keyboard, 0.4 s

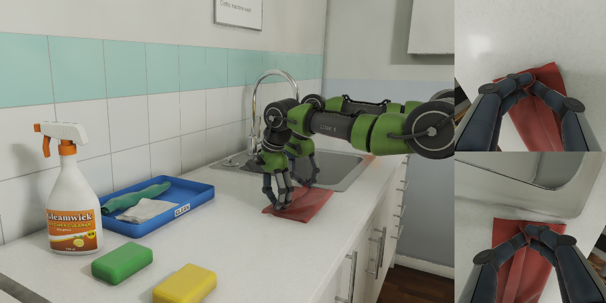R 252 355 1060, 28 96 -7, 94 -29 -20, 0, tips 0 -11 145, 12 1 146, -12 2 146. L 136 354 881, 15 96 -24, -51 29 81, 0, tips 0 7 144, 12 -6 146, -12 -6 146. Base. Camera 381, 0 24 97, 100 -1 0

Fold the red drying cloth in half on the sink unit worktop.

R> f1 w1 L> a1 f1 w1
